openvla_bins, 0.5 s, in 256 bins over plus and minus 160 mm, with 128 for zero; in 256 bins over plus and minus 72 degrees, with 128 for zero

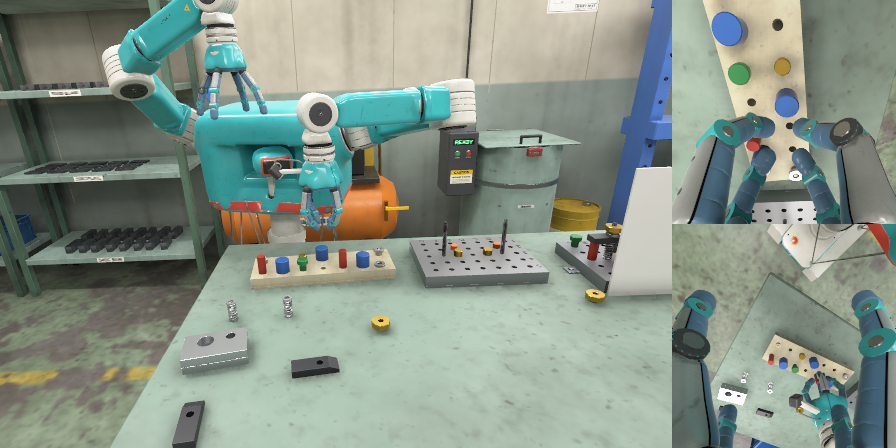R -221 -241 845, 4 93 36, 97 4 -22, 126, tips 0 -73 123, 72 0 123, 0 72 123, -72 0 123. L -25 -5 807, 5 93 37, -68 -24 70, 24, tips 0 19 123, 19 0 123, 0 -19 123, -19 0 123. Base. Camera 395, -4 -93 -36

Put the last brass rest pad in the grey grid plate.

128 128 128 128 128 128 255 128 128 128 128 128 128 128 128 128 128 128 128 97 161 140 128 129 129 49 128 128 128 128 128 128 128 128 128 128 128 128 128 128 128
